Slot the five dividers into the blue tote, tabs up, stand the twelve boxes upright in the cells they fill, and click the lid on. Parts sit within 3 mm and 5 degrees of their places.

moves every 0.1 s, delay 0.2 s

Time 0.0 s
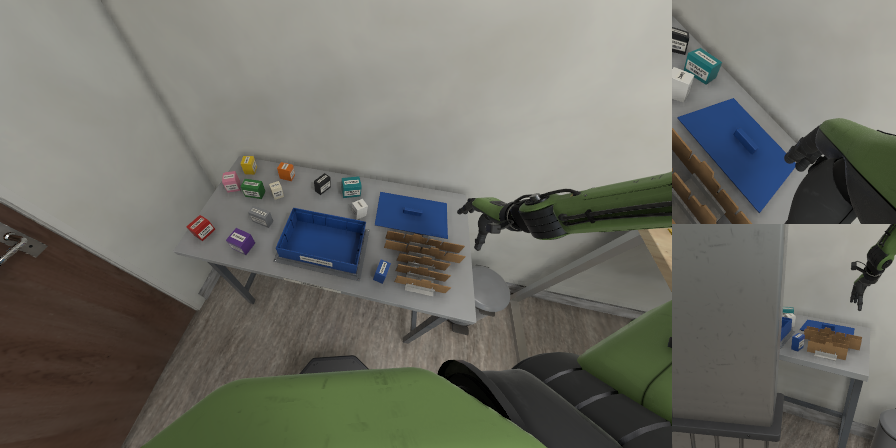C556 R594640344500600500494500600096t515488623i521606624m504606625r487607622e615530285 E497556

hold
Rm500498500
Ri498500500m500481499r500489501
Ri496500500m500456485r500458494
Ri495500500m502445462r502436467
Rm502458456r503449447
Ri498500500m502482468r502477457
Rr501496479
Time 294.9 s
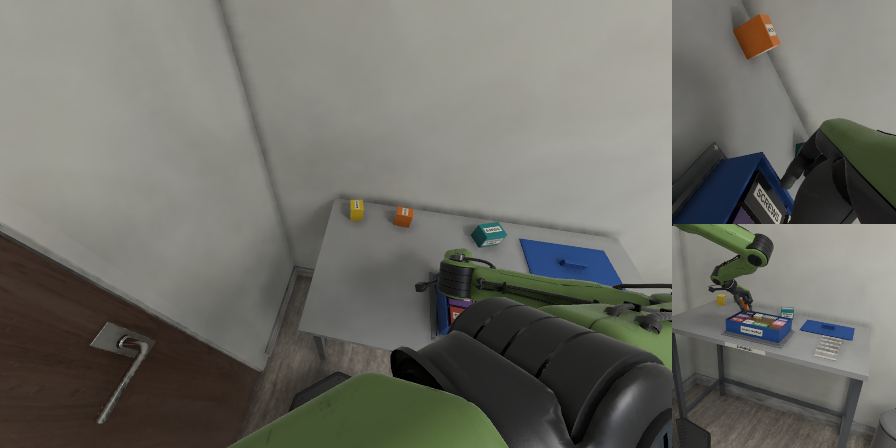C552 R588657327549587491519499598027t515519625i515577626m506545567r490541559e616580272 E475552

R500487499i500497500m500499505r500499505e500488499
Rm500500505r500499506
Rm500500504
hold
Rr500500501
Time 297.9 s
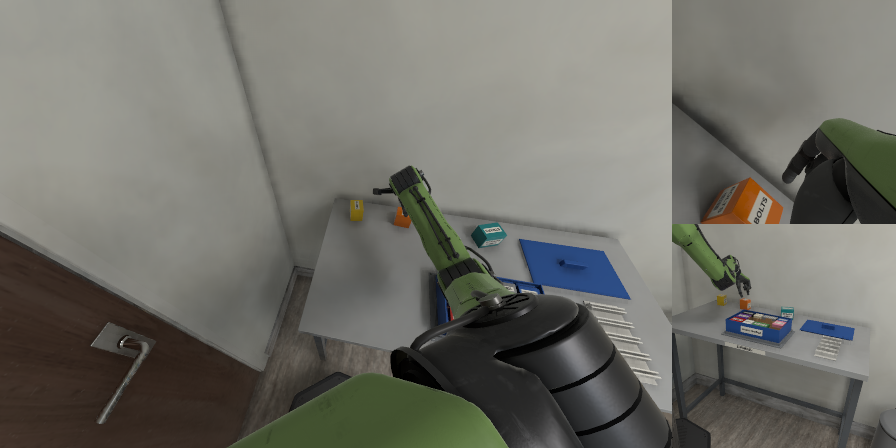C552 R562656393524597493528500596035t515512625i515581626m506544574r490540566e567616304 E475552

hold
hold
hold
hold
hold
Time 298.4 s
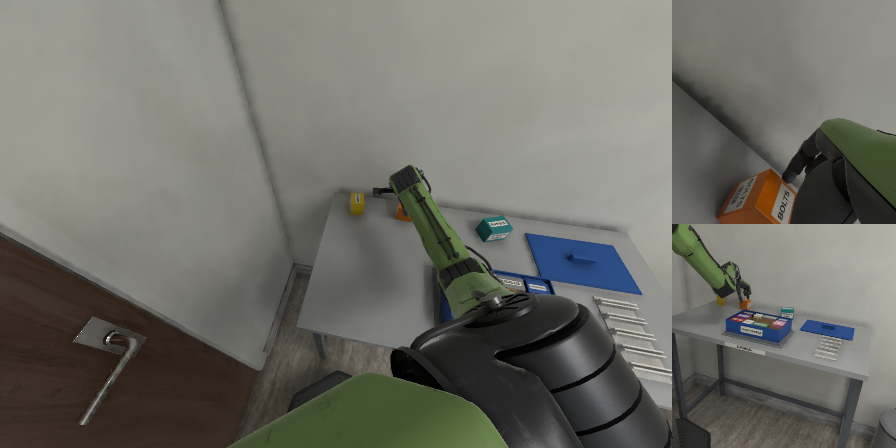C552 R562655393524597493528500596035t515512625i515581626m506544574r490540566e567614304 E475552

Rt500507500i500495500
hold
Ri500495500
Rt500504500i500495500
Rt500504500i500494500
Rt500504500i500494500
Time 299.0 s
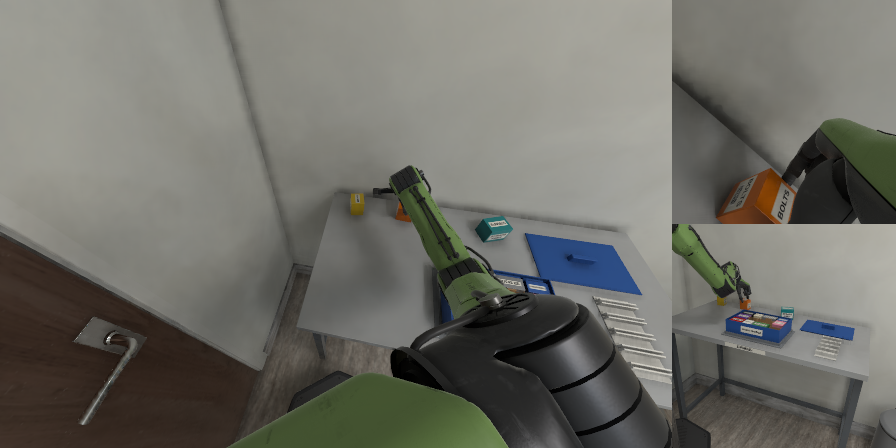C552 R562655393524597493528500596026t515519625i515576626m506544574r490540566e567614304 E475552

R500500500t500501500i500499500
Rt500504499i500495499m500500499
Rt500506499i500494499m500500497r500500497
Rt500507499i500492499
Ri501493499m500500497r500500497
Rm500500497r500500497
Rm500500497
hold
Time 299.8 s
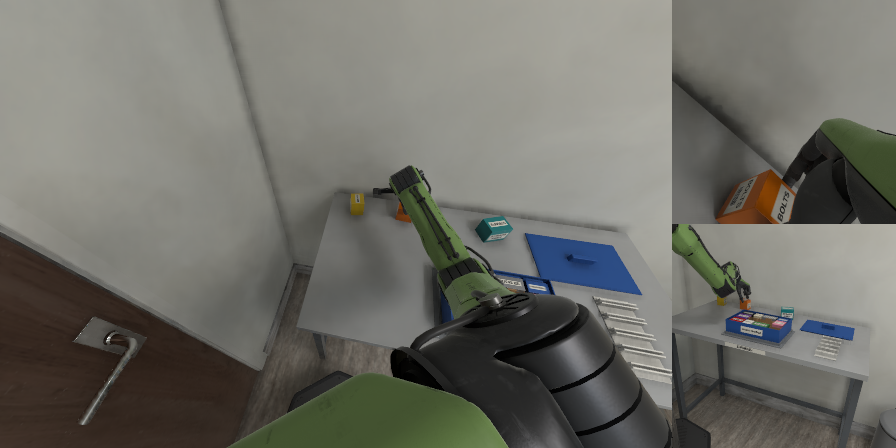C552 R562655393524597493528500596022t515521625i515572626m506544571r490540562e567614304 E475552

Rm500500497r500501498
R500498500
R500493500e500493500
R500486500e500485500
R499478500e500479500
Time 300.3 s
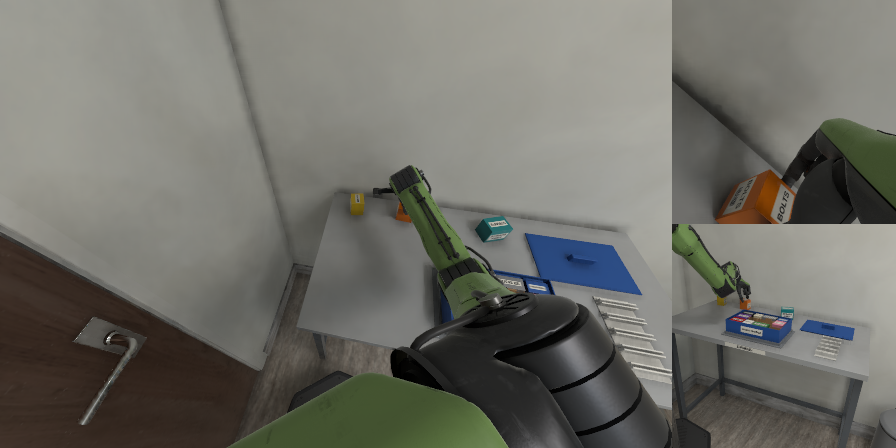C552 R562655393525597493528500596022t515521625i515572626m506544566r490541559e567614304 E475552

R499473499e500477501
R500471499e501476501
R500473500e501476501
R500477500e500477500
R500478500e499477500
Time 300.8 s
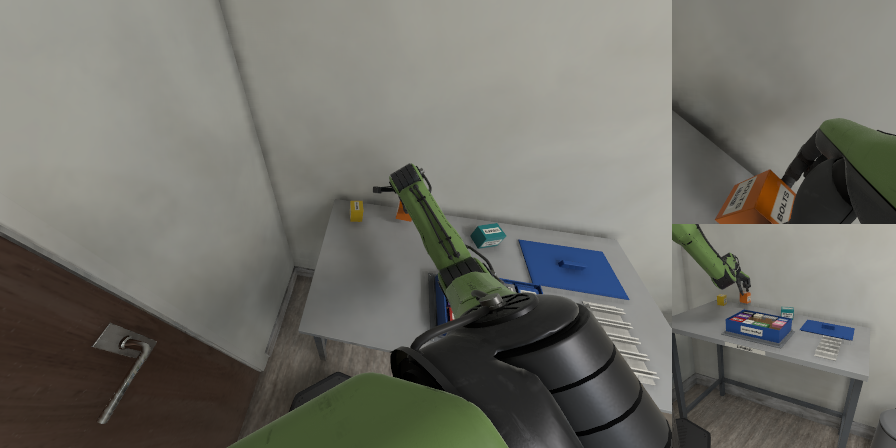C552 R562653393525597493528500596022t515521625i515572626m506544566r490541559e568614304 E475552

R500477500e500477500
R500476500e500477500
R500476500e500477500
R500478500e500477500
R500483500e499478499
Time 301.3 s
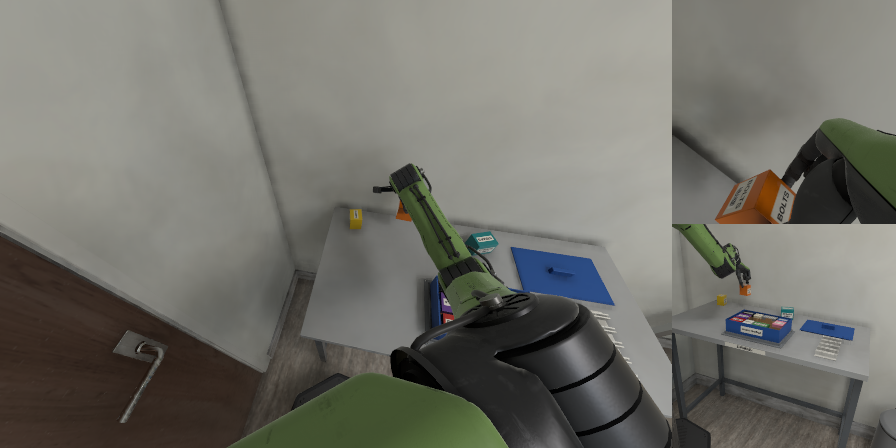C552 R562654393525597493528500596022t515521625i515572626m506544566r490541559e568614304 E475552

R500490499e499486499
hold
hold
hold
hold
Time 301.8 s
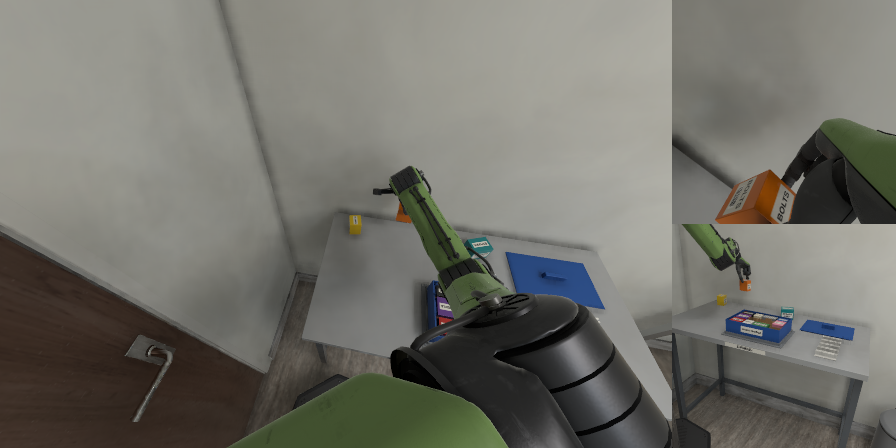C552 R562655393525597493528500596022t515521625i515572626m506544566r490541559e568614304 E475552

hold
R499499500 B497500495
B487500481
R501499499 B474501463
R504498496 B464501454
R504497494 B460501454
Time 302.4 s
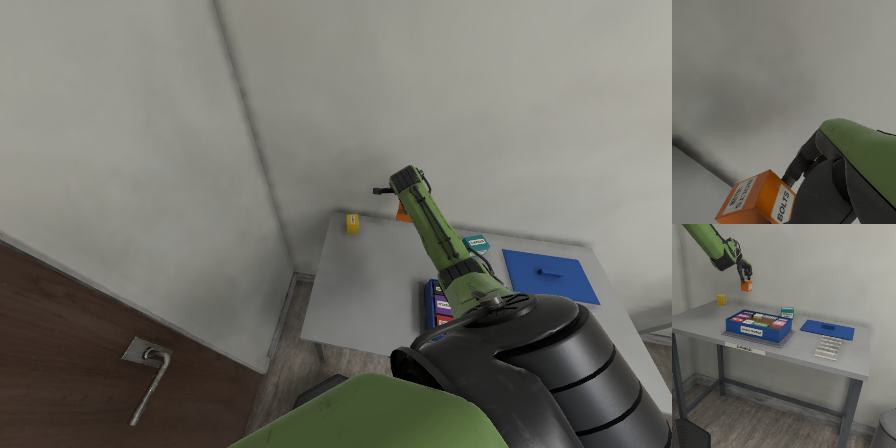C552 R562655392525597492528500596022t515521625i515572626m506544566r490541559e569614303 E475552

B464500458
B474500471
B488499489
R496502505
hold
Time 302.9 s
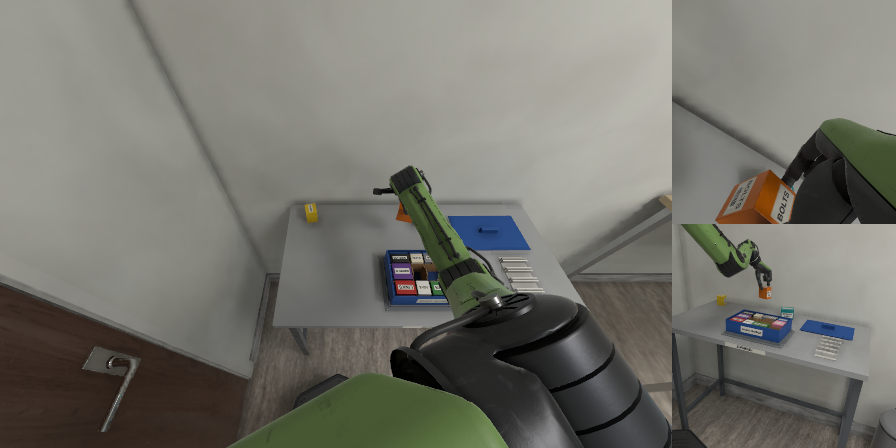C552 R562655393524597493528500596022t515521625i515572626m506544566r490541559e566615306 E475552

hold
hold
hold
hold
hold
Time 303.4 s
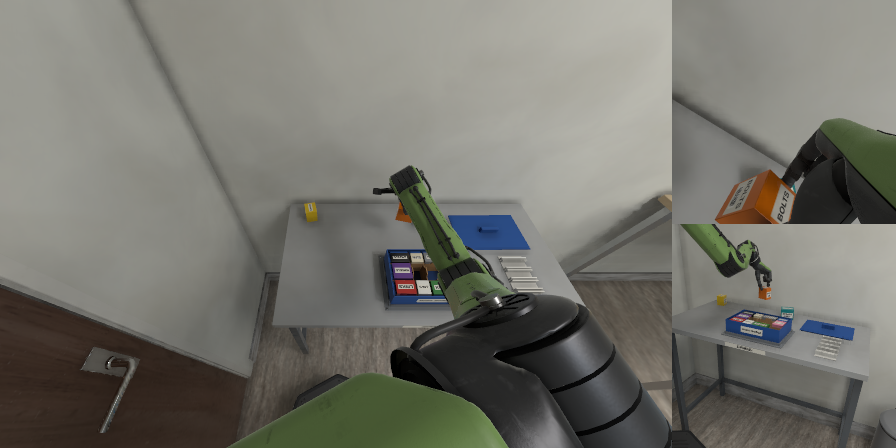C552 R562655393525597493528500596022t515521625i515572626m506544566r490541559e567614304 E475552

hold
hold
R500499499
R501500496501499500500 B500500500
R502503491503497499500t501507499i500494499r500501500
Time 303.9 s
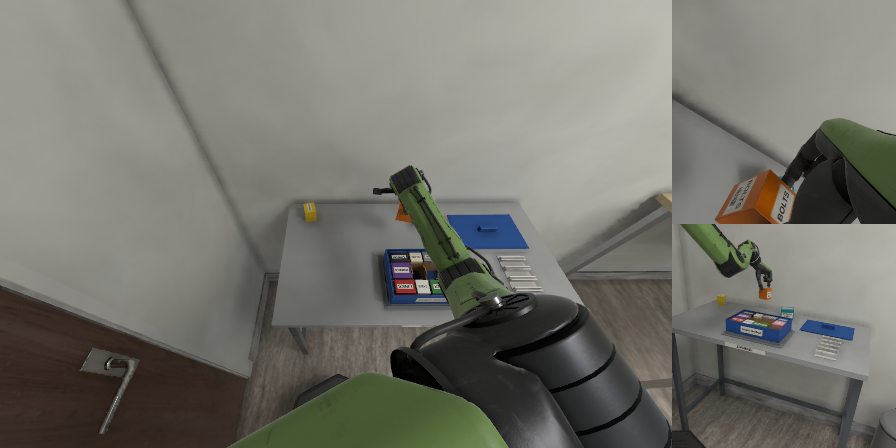C552 R562655393525597493528500596022t515521625i515572626m506544566r490541559e568614304 E475552

R506506484506495498500
R509507478508492497500
R512506474509489496500
R512505474508488496500
R510503476507487496500
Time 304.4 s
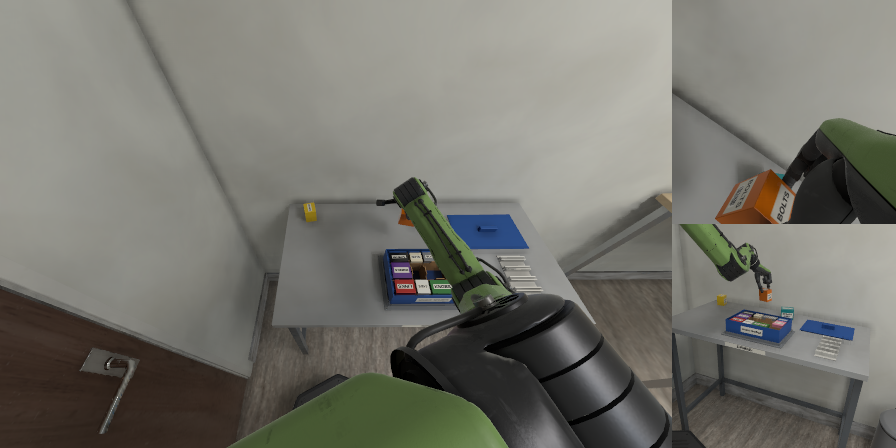C552 R565657387528596502522492597022t515521625i515572626m506544566r490542559e575616295 E475552

R508502480506486497500
R507501482505486497500
R505501483503486497500
R503501484502485497500
R502501485502484497500
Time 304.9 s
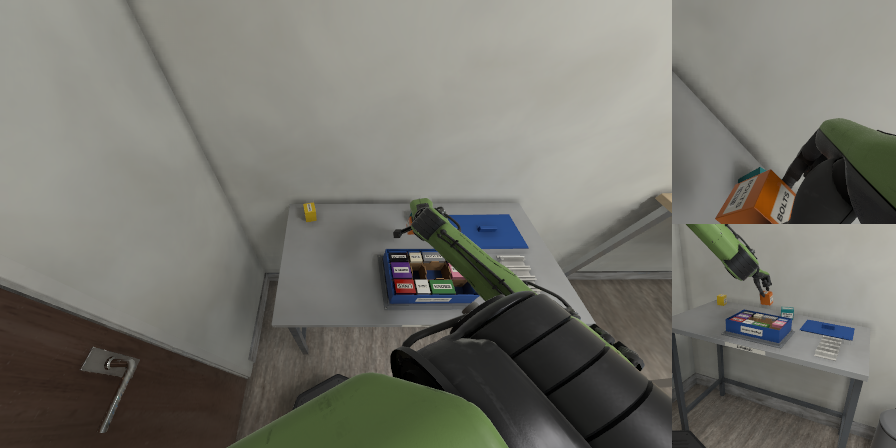C552 R571658376531592522495479598022t515521625i515572626m506544566r490542559e597607279 E475552

R501502485501483497500
R499502484500482497500
R498503482499479497500
R498503479497476497500
R497504476495473497500
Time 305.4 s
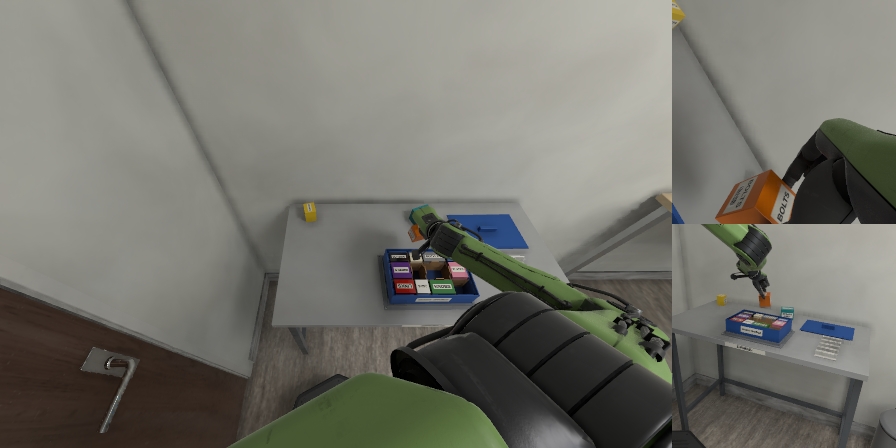C552 R572659370529590532468478592022t515521625i515572626m506544566r490542559e607596276 E475552

R495505475494471497500
R496506476493471497500
R497505476492471497500
R499504477491470497500
R501504478491470497500
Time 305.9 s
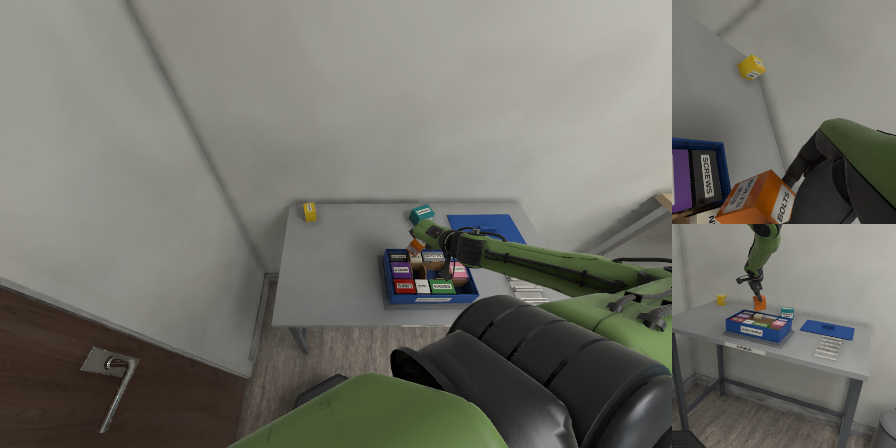C552 R570662358516592535425488565022t515521625i515572626m506544566r490542559e616571283 E475552

R504502481492471497500
R506500483493471497500
R506498487494473498500
R506497491496478498500
R504497496497486499500
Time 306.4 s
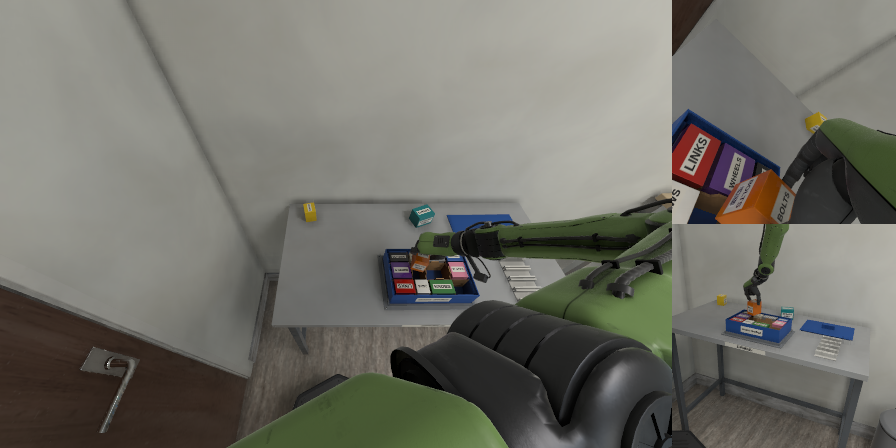C552 R571663348504596528402499519022t515521625i515572626m506544566r490542559e612556297 E475552

hold
R501499500t499507499
R500499500500500500500
hold
R500502500
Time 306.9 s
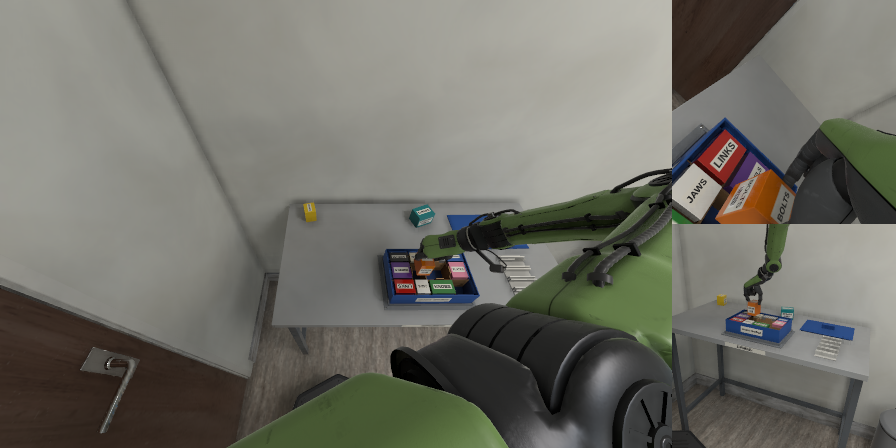C552 R573662346501597525400500502022t515521625i515572626m506544566r490542559e610553301 E475552

R500507500e500508500
R500512500e500513500
R500512500e500513500
R500507500e500507500
hold
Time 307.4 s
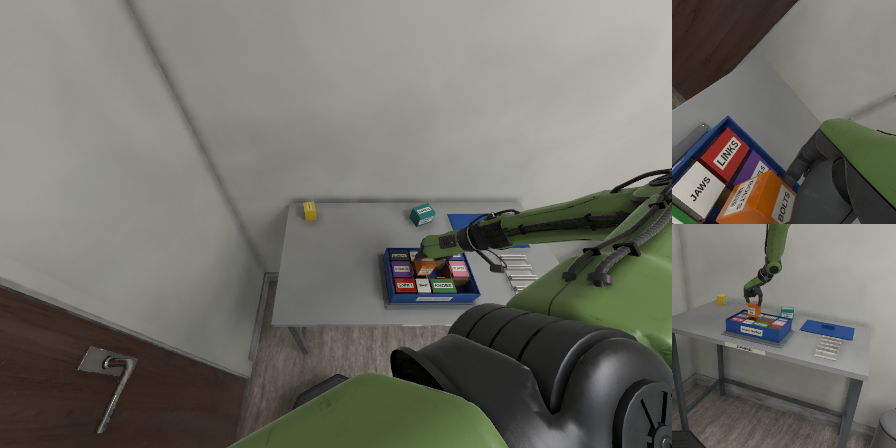C552 R573662346501597525400500502022t514521625i515572626m506544566r490542559e611554301 E475552

hold
R498498501
R497498502
hold
hold
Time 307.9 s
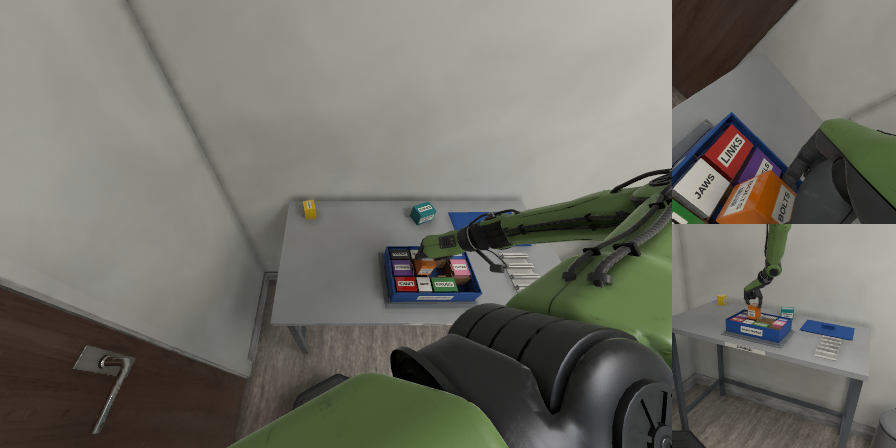C552 R573662346501597525400500502022t514521625i515572626m506544566r490542559e610553301 E475552

hold
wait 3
R499501500
R499502500
R500502500
R500502500
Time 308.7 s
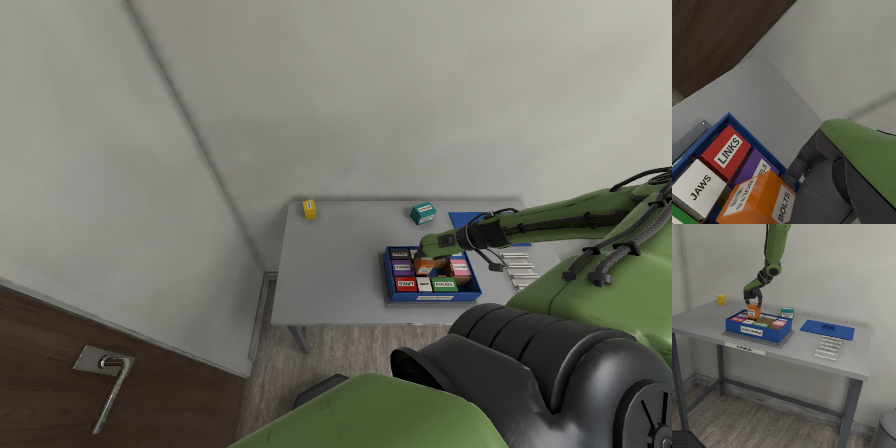C552 R572662346501597525400500502022t514521625i515572626m506544566r490542559e610553301 E475552

R500503500
R500503500
R500503500
R500504500
R499505500
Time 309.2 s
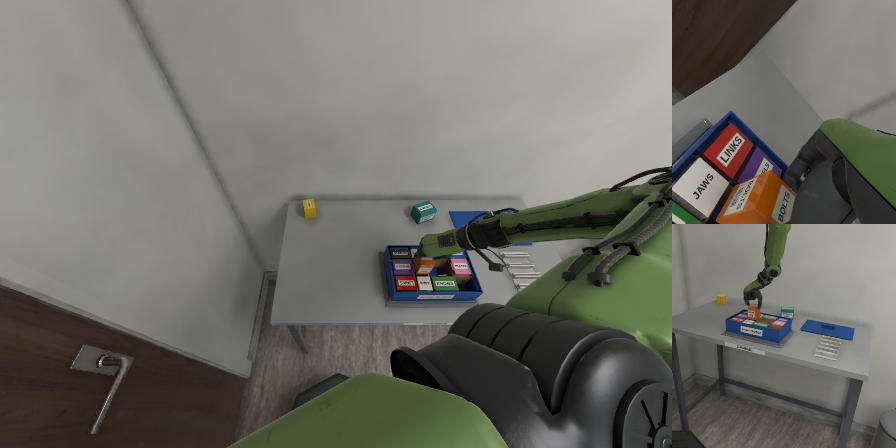C552 R572662346501597525400500502022t514521625i515572626m506544566r490542559e610553301 E475552

R499504500
R499504500t501506499
R500505500
R500505500
R500505500
